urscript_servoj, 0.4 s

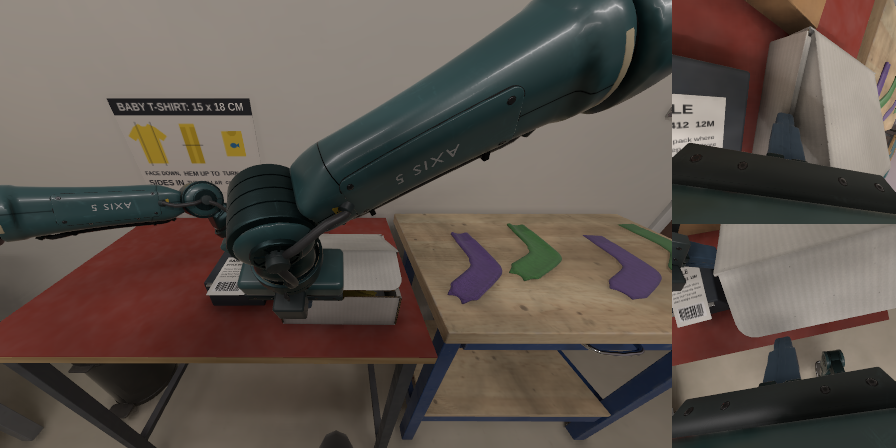R joints 138 2 -110 115 -73 64 105, 348 47 154, 40 0 -92, -1 -100 0, 0. L joints 110 47 -115 100 -61 45 41, 515 122 92, 20 -55 -81, -3 -83 55, 0. Torso joints 279. Base. Head 0 32. Camera 118 0 429, 85 0 -52, 0 -100 0
servoj([2.4153, 0.0307, -1.9126, 2.0017, -1.2735, 1.1184, 1.8337]) # right
rq_move(255) # right
servoj([1.9171, 0.8190, -2.0145, 1.7399, -1.0603, 0.7887, 0.7218]) # left
rq_move(255) # left
set_torso([0.279])
set_base([0.000, 0.000, 0.0000])
set_head([0.0006, 0.5513])

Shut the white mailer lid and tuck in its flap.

servoj([2.4091, 0.0675, -1.8914, 1.9104, -1.1831, 1.1748, 1.6939]) # right
rq_move(251) # right
servoj([1.9085, 0.8093, -2.0252, 1.7385, -1.0664, 0.7914, 0.7244]) # left
set_head([0.0027, 0.5531])
